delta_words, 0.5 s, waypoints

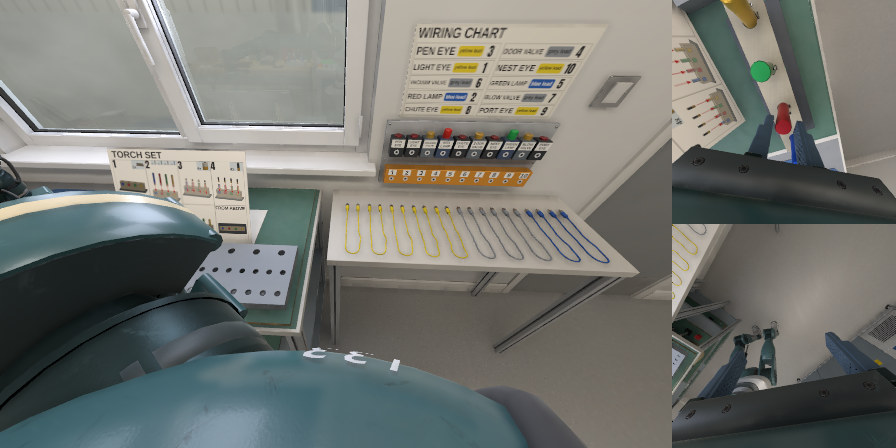R 481 82 -10, 0 100 0, 79 0 -61, 110. L -670 408 365, 0 100 -1, -58 -1 -82, 29. Base. Head 38 44. Camera 582, 0 70 72, 100 0 0

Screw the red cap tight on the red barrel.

R right 0 L up 1 cw 5 close 14 B500500500 E499500
